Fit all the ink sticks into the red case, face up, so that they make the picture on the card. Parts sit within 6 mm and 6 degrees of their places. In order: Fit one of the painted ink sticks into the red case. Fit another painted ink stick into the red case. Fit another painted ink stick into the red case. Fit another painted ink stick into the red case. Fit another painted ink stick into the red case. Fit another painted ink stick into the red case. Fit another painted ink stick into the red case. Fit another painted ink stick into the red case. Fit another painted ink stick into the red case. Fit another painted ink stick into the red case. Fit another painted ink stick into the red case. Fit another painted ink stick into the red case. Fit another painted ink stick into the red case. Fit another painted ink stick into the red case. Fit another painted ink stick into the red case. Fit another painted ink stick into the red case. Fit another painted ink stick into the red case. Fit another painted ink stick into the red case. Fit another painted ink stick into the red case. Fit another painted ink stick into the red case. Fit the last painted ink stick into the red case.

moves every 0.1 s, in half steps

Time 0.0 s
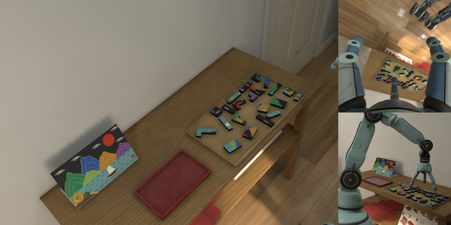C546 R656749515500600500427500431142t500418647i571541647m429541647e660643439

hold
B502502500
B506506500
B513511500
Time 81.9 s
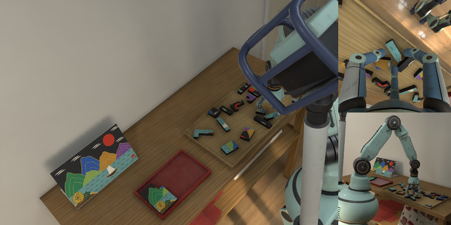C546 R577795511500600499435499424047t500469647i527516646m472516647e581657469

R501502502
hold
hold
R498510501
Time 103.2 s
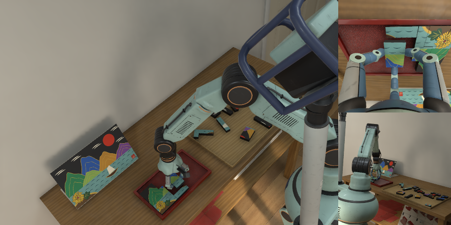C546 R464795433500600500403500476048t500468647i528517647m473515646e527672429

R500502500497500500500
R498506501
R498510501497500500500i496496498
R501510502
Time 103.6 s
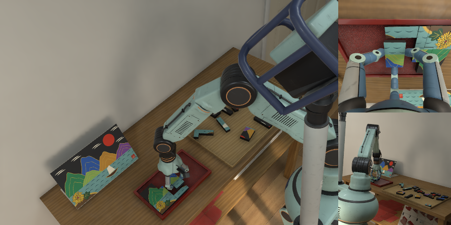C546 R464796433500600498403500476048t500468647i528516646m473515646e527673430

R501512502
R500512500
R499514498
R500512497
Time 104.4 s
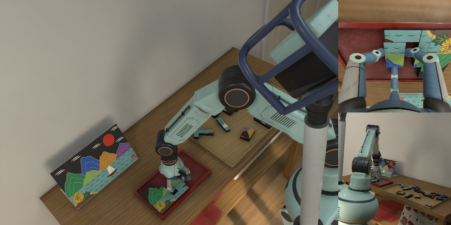C546 R465800432500600498403500476048t500468647i528516646m473515646e525675429

hold
hold
R502500499
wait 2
Rt500502500i499498500m502499500
Rt500499500i500499500m501500500
Rt500498500i502501500m498501500
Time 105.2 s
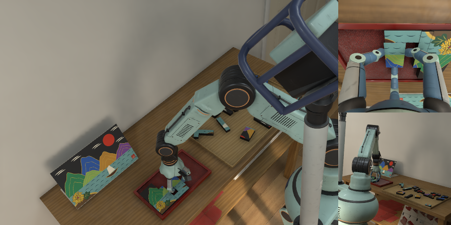C546 R465800432500600498403500476049t500468647i528517646m472516647e525674429

Rt500496500i504502500m496502500
Rt500496500i504502500
hold
R500500500t500498500m498501500
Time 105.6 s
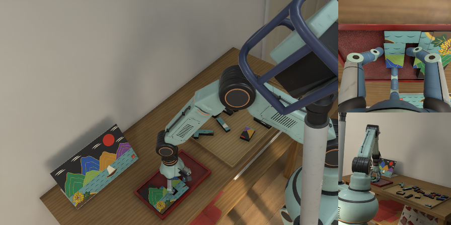C546 R465800432500600498403500476058t500463647i532519646m468518647e526674429

Ri501500500m499501500
R502496499499500506500
R503490500499500516500i501500500
R506486501496500522500
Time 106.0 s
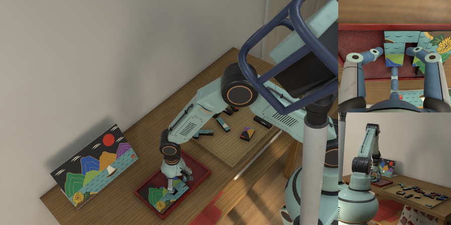C546 R465798432493600497403492476059t500462647i532519646m468519647e527672429

R506486501494500526500
R499490506497500519500
R489496515499500508500
R482500513
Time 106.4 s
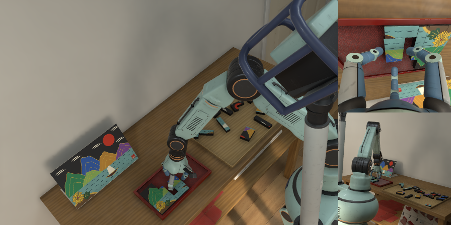C546 R464797434482598495405481476059t500462647i533519646m468519647e531668431

R483500500
R484498487
R484498484
R484500484
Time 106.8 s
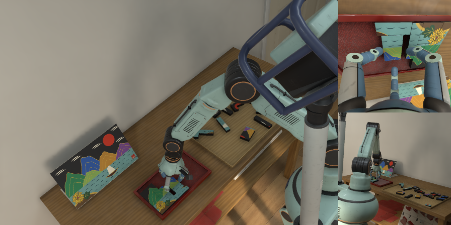C546 R461796431482598495405481476059t500462647i533519646m468519647e530669430

R485502486
R488502489
R491500491
hold
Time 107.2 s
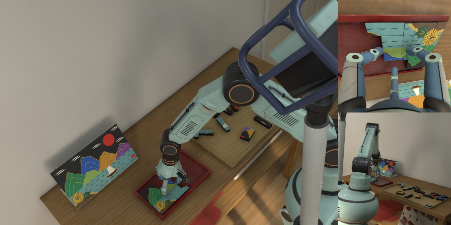C546 R458796429482598495405481476060t500462647i533519646m468519647e528671429

R500496500
R501492504
R503486505
R502488503
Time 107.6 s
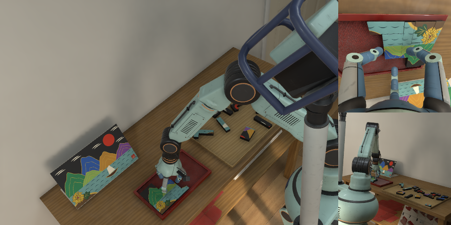C546 R459794430481598495405481476060t500462647i533519646m468519647e529670429

R501494502
hold
hold
R503490505t500506500i496498500m504498500
R512480514
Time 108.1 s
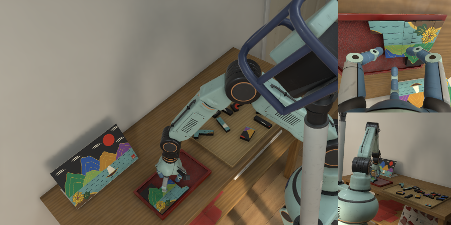C546 R459793430482598495405481476058t500463647i532519646m468518647e530669429

R531482537t500506500i496498500m504498500
R552490561502498499500i499499500
R570494583502494496500t500504499i496497499m505497499
R580498593503492493500t500500499i498499500m501499500
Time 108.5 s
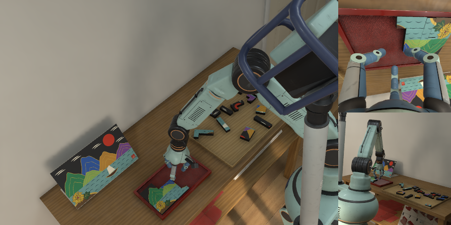C546 R469790442483598495405482474048t500469647i529517646m472516647e537664435

R583500598503492490500t500499500
R583502598505492489500
R582502599505490489500
R580500600503490490500
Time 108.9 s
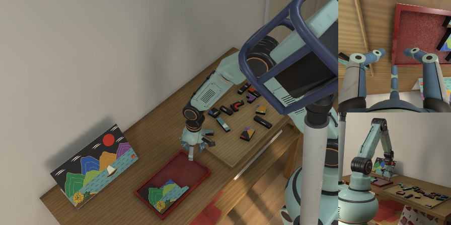C546 R487791464489599497406488467047t500468647i527516646m473515647e545661444

R581502602503492490500
R581504602505492489500
R576504595505492489500
R572502589503492490500
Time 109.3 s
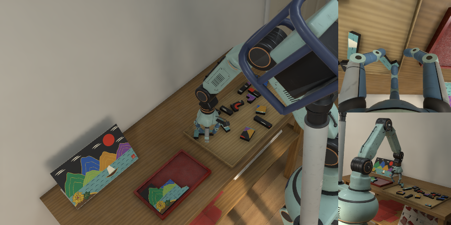C546 R505791486495600498408495461047t500468647i527516646m473515647e551661454

R566504581503492493500
R558506569503494493500
R542512553
R529520538
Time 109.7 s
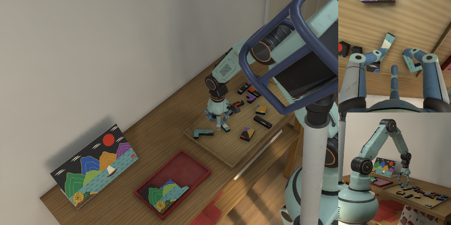C546 R517792501499600499410499457047t500468647i527516646m473515647e555663461

R519520523
R511516512
R505508504
hold
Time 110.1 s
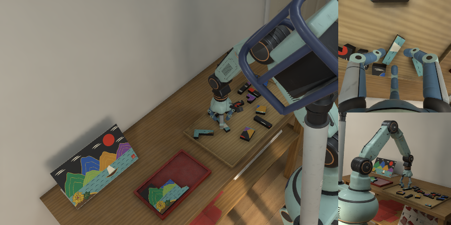C546 R520796504500600499410499457047t500468647i527516646m473515647e555665464

R500500500
hold
R500502500
R502510499
R503520498
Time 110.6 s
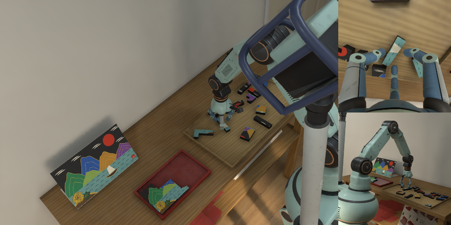C546 R520797504500600499410499457047t500468647i527516646m473515647e555665464

R502522499
R498518501
R500512500
R500506500
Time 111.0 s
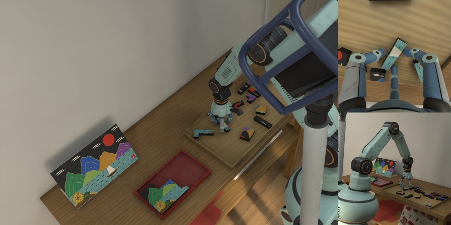C546 R521801504500600499410499457047t500468647i527516646m473515647e553667466

R500502500
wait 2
Rt500505500i496498500m504498500
hold
Rt500506500i496497500m504498500
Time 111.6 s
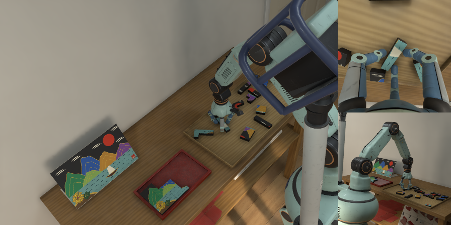C546 R520801504500600499409499457041t500472647i525515646m475514647e553668466

Rt500506500i496497500m504498500
Rt500505500i496497500m504498500
Rt500505500i496498500m504498500
Rt500501500i496498500m504497500
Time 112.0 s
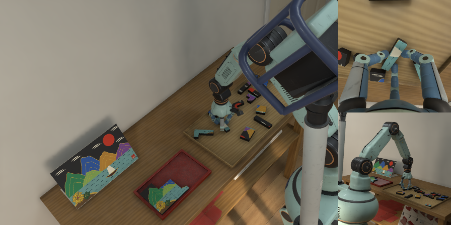C546 R520801504500600499409499457033t500477647i521512646m479513647e553668466

Ri501500500m504497500
Ri501500500m505497500
Rm505496499
Rm506496499
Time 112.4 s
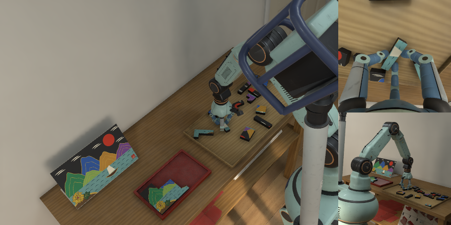C546 R520801504500600499410499457030t500476647i521512647m483511647e553668466

Rt500502499i500499500m502498499
Rt500505498i497498499m503497498
hold
hold
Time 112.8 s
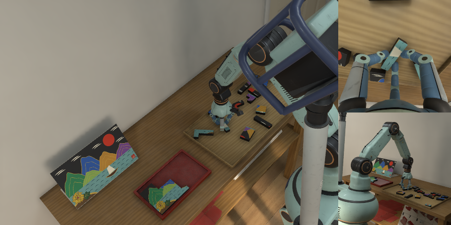C546 R520801504500600499410499457028t500477647i519512646m484511647e553668466

R500488500
R498474497
R492456486502504499500
R481444469502510499500
